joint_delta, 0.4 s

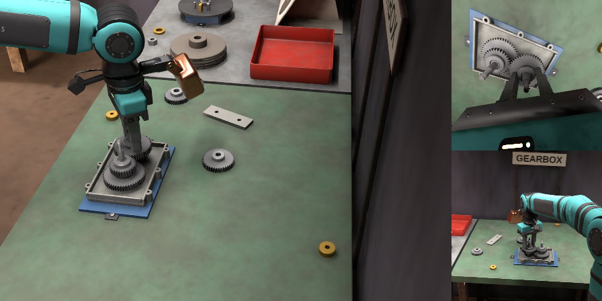R joints 13 -3 108 0 75 -10, 606 -128 910, 0 0 -100, 6 100 0, 35. Camera 379 -986 1563, 35 70 -62, 89 -46 -1

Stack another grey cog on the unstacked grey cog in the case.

R500500501500499499515
